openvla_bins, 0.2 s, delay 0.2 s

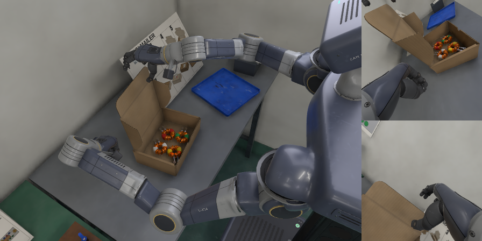R -147 -164 953, -40 43 81, -85 -50 -16, 70, tips 15 4 125, 24 90 126, 6 90 126, -10 41 66, -21 39 60. L -233 135 970, 6 65 75, -21 75 -63, 0, tips 15 -44 123, 23 -50 125, 6 -48 124, -10 -41 61, -21 -39 55. Base. Camera 922, -6 -66 -75

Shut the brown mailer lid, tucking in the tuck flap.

129 129 129 128 128 128 188 128 128 128 128 128 128 128 128 128 128 128 128 128 128 128 128 128 128 128 128 128 0 128 128 128 128 128 128 128 128 128 128 127 126 128 128 127 128 128 128
